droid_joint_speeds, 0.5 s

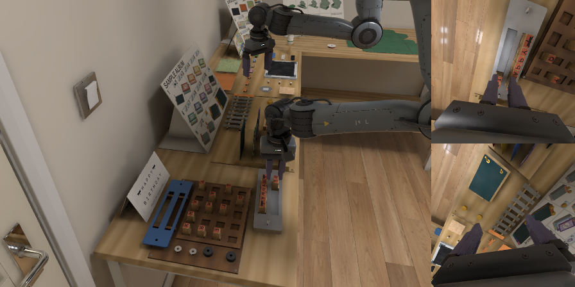R joints -15 4 -1 117 15 -102 32, 340 -272 210, 0 0 -100, 71 71 0, 94. L joints -26 14 -17 106 -18 -76 -43, 233 180 78, 0 0 -100, 99 14 0, 24. Torso joints 771. Base. Camera 238 953 735, 18 -79 -58, -98 -20 -2

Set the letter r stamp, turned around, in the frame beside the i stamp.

[0.00, 0.00, 0.00, 0.00, 0.00, 0.00, 0.00, 0.00, 0.00, -0.19, 0.25, -0.03, 0.16, -0.04, 0.21, 0.75, 0.000, 0.000, 0.000, 0.000]
